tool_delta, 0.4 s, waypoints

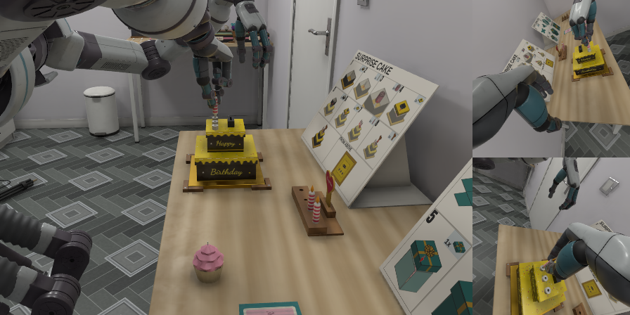R -51 274 977, 4 100 5, 53 -6 85, 0, tips 22 45 153, 25 71 154, 9 56 78. L 42 235 1272, 0 100 0, -51 0 86, 68, tips 22 -14 153, 30 -102 155, 6 -102 154. Base. Camera 1239, 0 40 92, 100 0 0

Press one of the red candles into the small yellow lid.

R500499503t502515496i502485494m500500500 L500500500500500500501t500500500i500500500m500500500 B500500500
